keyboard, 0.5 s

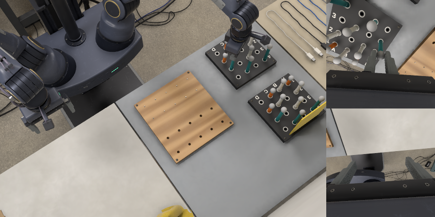R -381 1003 411, 0 100 0, -83 0 -56, 110. L 206 1139 708, 0 100 0, -50 0 -86, 18. Base. Camera 2063, -4 92 40, 100 5 0

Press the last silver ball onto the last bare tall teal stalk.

L> f6 z14
